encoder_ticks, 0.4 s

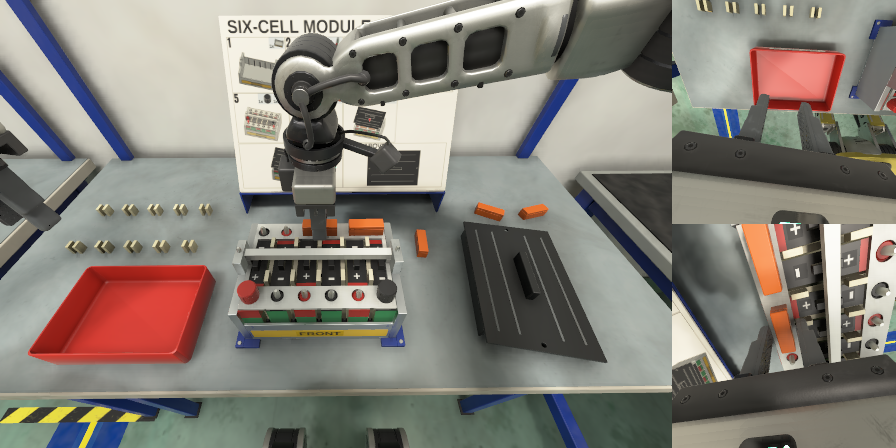R joints 107 9 -106 96 -74 76 -8, 391 25 123, 0 0 -100, -100 -1 0, 30. L joints 120 82 -98 123 -75 106 -147, 319 342 217, 0 0 -100, -17 -99 0, 36. Torso joints 411. Base. Head 0 49. Camera 118 0 431, 66 0 -75, 0 -100 0
3270,2153,842,3142,1207,2908,1958,30,3412,2985,935,3448,1200,3252,374,36,411,0,0,2048,2048,2602

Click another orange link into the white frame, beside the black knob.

3305,2183,875,3141,1244,2954,1926,30,3412,2984,935,3448,1200,3252,375,36,411,0,0,2048,2048,2602
